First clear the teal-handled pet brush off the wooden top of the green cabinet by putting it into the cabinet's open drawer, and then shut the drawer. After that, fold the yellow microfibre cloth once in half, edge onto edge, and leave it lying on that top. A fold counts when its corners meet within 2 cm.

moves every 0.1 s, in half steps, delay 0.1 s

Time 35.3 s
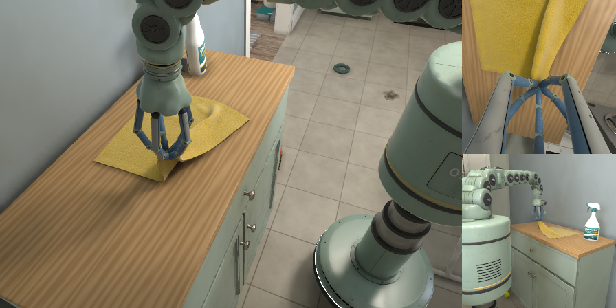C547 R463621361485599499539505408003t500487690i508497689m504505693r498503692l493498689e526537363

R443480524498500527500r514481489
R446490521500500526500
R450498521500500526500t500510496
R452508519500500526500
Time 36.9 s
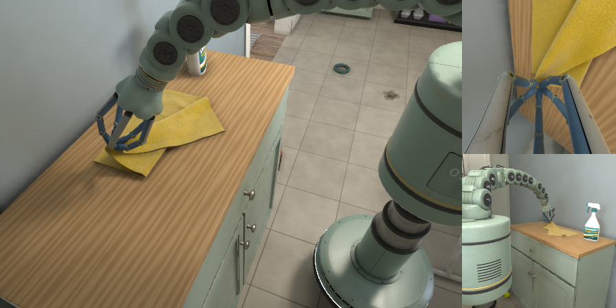C547 R433626372443582498533521408003t500487690i508497688m504505693r498503692l493498689e527543371

hold
R494512499500500503500
R492524499499500506500
R489532499499500506500
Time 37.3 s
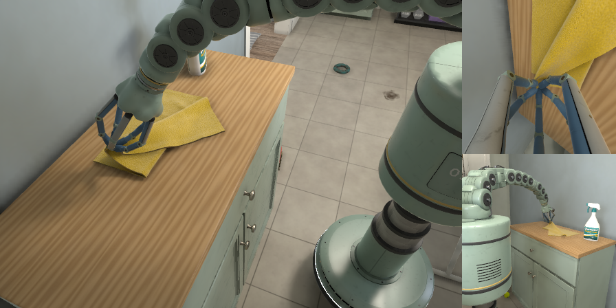C547 R432628372442581498533521408003t500487690i508497688m504505693r498503692l493498689e527544371

R489530499499500506500
R488530497500500507500
R488532497499500508500
R488530497500500507500
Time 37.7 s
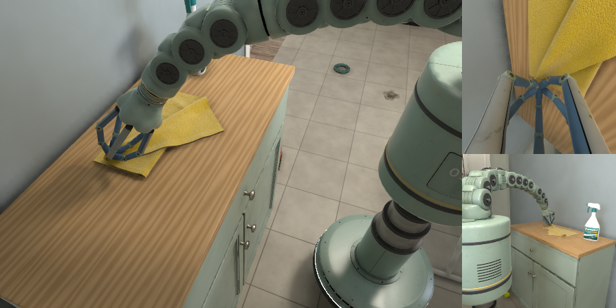C547 R429634371438579498532523408003t500487690i508497688m504505693r498503692l493498689e526550371

R492526499499500506500
R496514498l515505493
hold
hold
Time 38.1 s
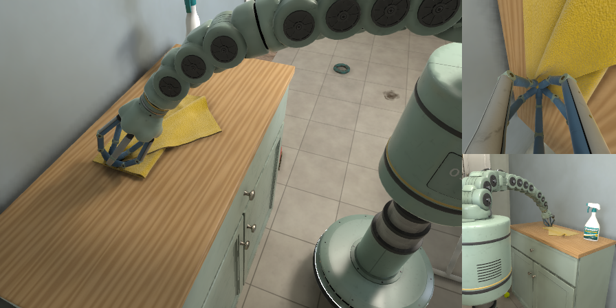C547 R428639371436577498531523408003t500487690i508497688m504505693r498503692l493498690e525555371

hold
R500492500r513482489
R500486500t500505498i493502497m491488492r508489493l508502496
R499478498t500496500i505498501m502502497r497504497l495498500
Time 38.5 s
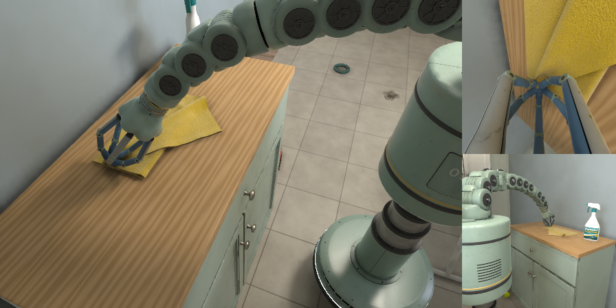C547 R428637371436577498531523408004t500487690i508497688m504505693r498503692l493498690e525554371

R500472500t500490502i514496503m509513499r489514500l486495502
R504458499t500490501i515495503m509513499r488516500l485495502
R510450500500500497500t500493502m507510501
R521448504500504493500t500498500r497504500l496499500
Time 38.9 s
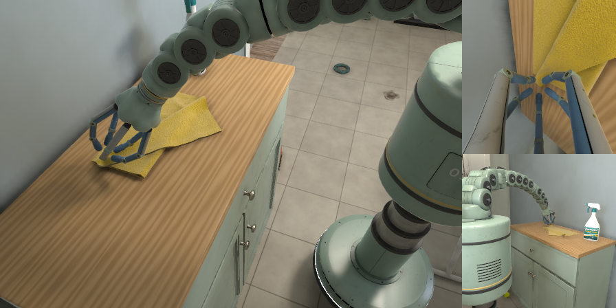C547 R428630371436576498531523408031t500477691i521493691m512517691r487517691l479493691e526549371

R535456513497508487500i501500500
R555468526496514478500t500501500
R567474534495518474500i499500500
R572482538495520471500
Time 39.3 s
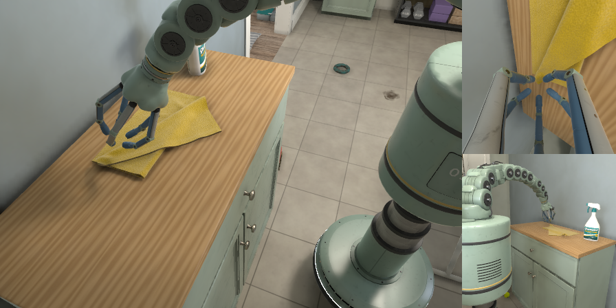C547 R437621375444583500526518405035t500476691i523492691m514519692r486519691l477493691e529537372

R573486540494522469500
R576490540493522468500
R577496541493522468500
R579502543493520468500
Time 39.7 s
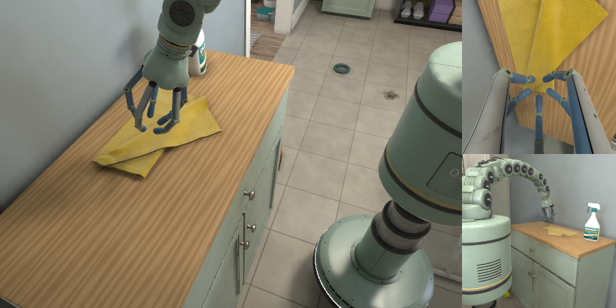C547 R454619383461592503514509401035t500476692i522493691m514519692r486519691l477493691e533528376

R576506540493520468500
R577510541496522468500
R577514541496522468500
R571516536495518471500
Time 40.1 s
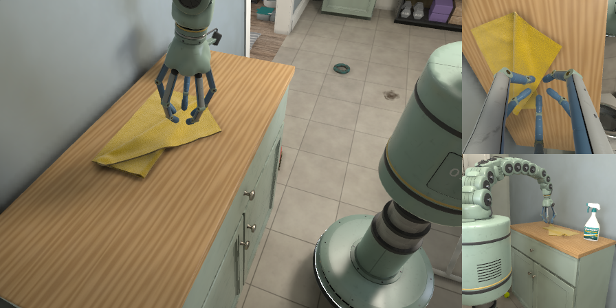C547 R472621392482598503500503400035t500476692i522493691m514519692r486519691l477493691e534525381

R562514531493516475500
R548512523495512481500
R533508517497510487500
R517506509500506490500
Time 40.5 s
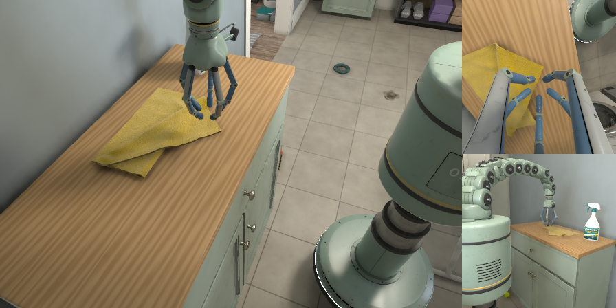C547 R485624397497600500490500400035t500476692i522493691m514519692r486519691l477493691e534526386

R505502504
hold
hold
R501516504500496500500
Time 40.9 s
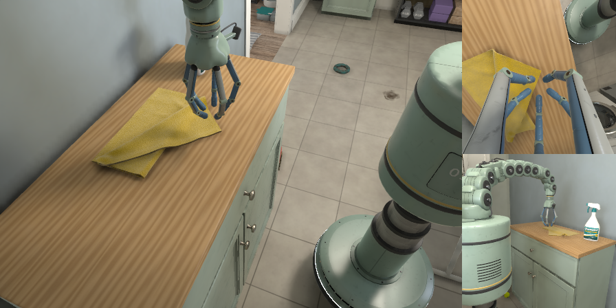C547 R486624398500600500488500401035t500476692i522493691m514519692r486519691l477493691e534528386

R499534508500494500500
R500548513500492500500
R498554514500490500500
R499550511500490500500
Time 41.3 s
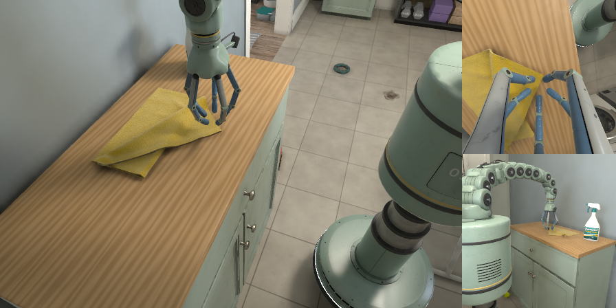C547 R486632400501600500493500400035t500476692i522493691m514519692r486519691l477493691e532532387

R500542507498492501500
R501532504
R500524503
R497520500501500502500
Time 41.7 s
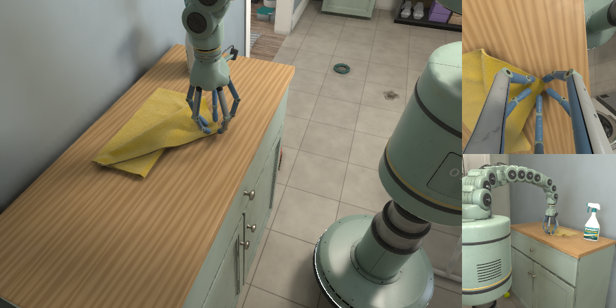C547 R486640402501600499498499400035t500476692i522493691m514519692r486519691l477493691e531538389

R499518498
R500512500
Rl500500501
hold
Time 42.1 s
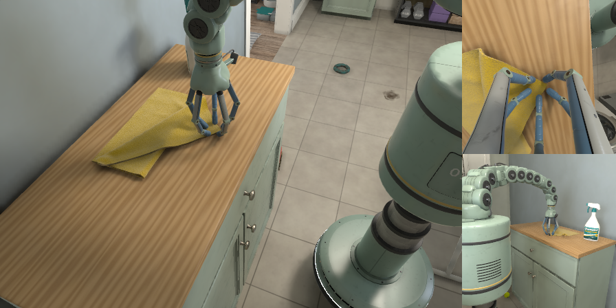C547 R486642402500600500498500400033t500477691i522493691m514519692r487518691l478493690e530540389

Rl499500502
Rt500501500i498501500m498497500r500500501l501500501
R502510499t500504500i496501500m497496500r502498501l503501501
Rm497496500l504501501
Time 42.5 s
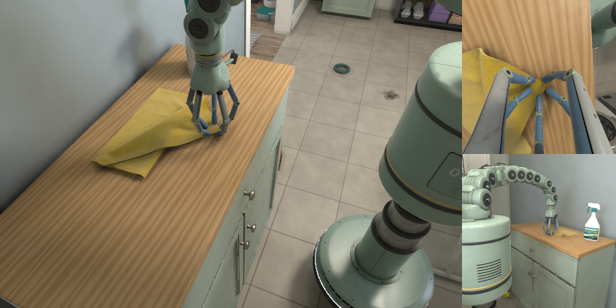C547 R486642402499600500498500400032t500478691i521493691m513518692r487518691l479493691e531540389

Rt500504501i496501500m497496500r502497501
Rt500504501i496501501m497496500r502497501l504501501
Rt500504500i496501500m497496500r502497500l504501500
Rt500505500i495502500m497495500r503496500l505502500
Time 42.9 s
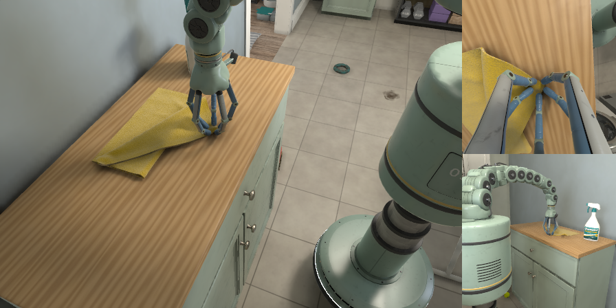C547 R485642402499600500498500400021t500483692i517495692m509513692r489515691l482494692e531540389

Rt500505500i494502500m497495500r503496500l505502500
Rt500505500m497495500l501500500
Rt500505500i495502500m496495500r503497501
Rt500501500i494502499m496495499r503496500
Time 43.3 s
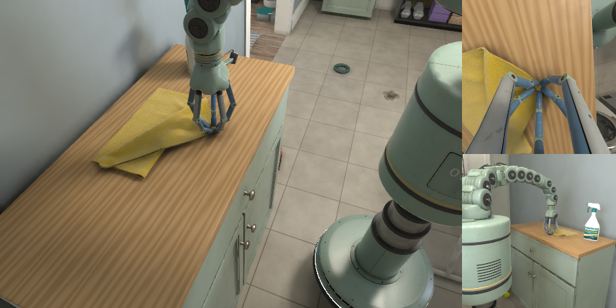C547 R485642402499600500498500400012t500487692i512496692m506508692r492511691l484495691e531540389

Ri493502499m496494499l499500500
Ri493502499m495493499r503495500
Ri492502499r500499500
Ri492503499m495493499
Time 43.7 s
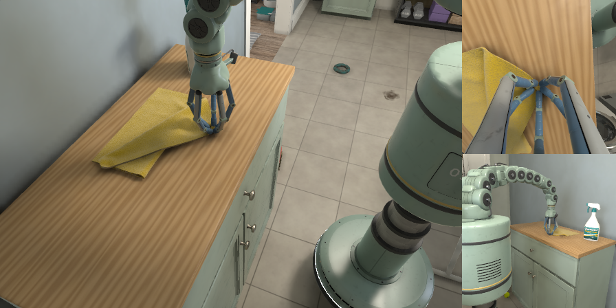C547 R486642402499600500498500400009t500487692i509497693m504506693r493509692l484495691e531540389

Ri495502498m498497498
Rt500507498i489504495m493490495r505492497l507502498
Rt500512495i482506491m488484491r510486494l514505495
Rt500516493i476508488m485479487r513482490l520506492
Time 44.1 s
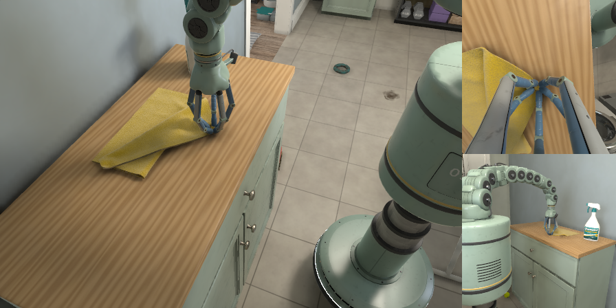C547 R486642402499600500498500400007t500487692i508497693m503505693r494509691l484495691e531540389

hold
Rr512483491
hold
hold
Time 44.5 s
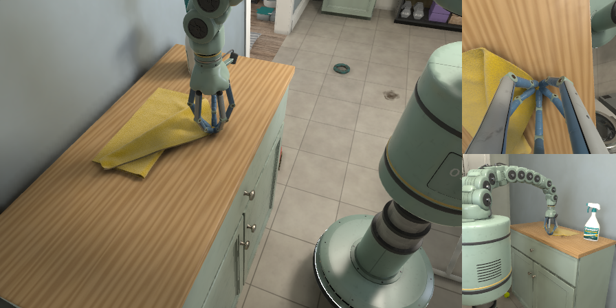C547 R486642402499600500498500400005t500489691i507498693m503504693r495507691l486495690e531540389

R495494504
R485474507
R476456511
R474448512
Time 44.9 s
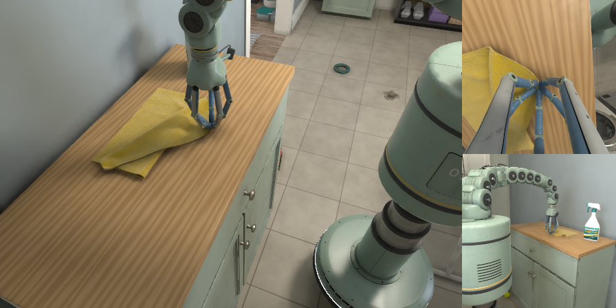C547 R484638403500600500498500400001t500488691i507498693m502503692r497505690l487496690e530540389

R471448518501500502500
R469450522501500504500
R464452528502500509500
R458456537504500515500e497494522
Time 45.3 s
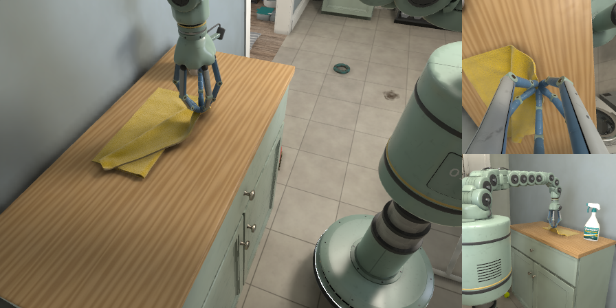C547 R477627406497600501498500400002t500488691i507498693m502503692r496505690l487496690e528540390

R455464547505500516500e503482533
R455468550505500519500
R456482554506500521500m486481489
R456494551507500522500
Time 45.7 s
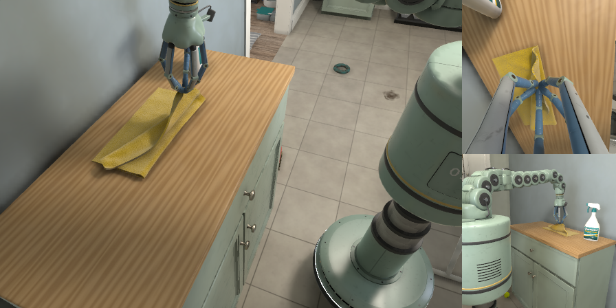C547 R467620416485599504498503400002t500488691i507498693m502503692r496505690l487496690e527539396

R460504553508502524500
R465514552507502522500
R467522546507500522500
R469528549509500521500
